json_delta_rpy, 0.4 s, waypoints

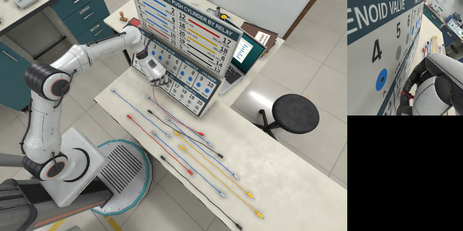R 708 -22 69, -7 0 -100, -3 -100 0, 0, tips 24 53 154, 26 79 156, 10 64 89, -15 62 79, -32 59 72. Base. Camera 382 -460 892, 24 26 -93, 64 -76 -5

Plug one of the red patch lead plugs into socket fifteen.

{"arm": {"position": {"x": 5.0, "y": 0.2, "z": -3.7}, "thumb": {"thumb_x": 5.0, "thumb_y": 22.3, "thumb_z": -12.4}, "index": {"index_x": 4.5, "index_y": -21.5, "index_z": -13.5}, "middle": {"middle_x": 0.0, "middle_y": 0.0, "middle_z": 0.1}, "ring": {"ring_x": -0.2, "ring_y": 0.7, "ring_z": -0.9}, "little": {"little_x": 0.7, "little_y": -0.1, "little_z": 0.1}}, "base": {"forward": 0.1, "left": 0.1, "turn_left": 0.0}}
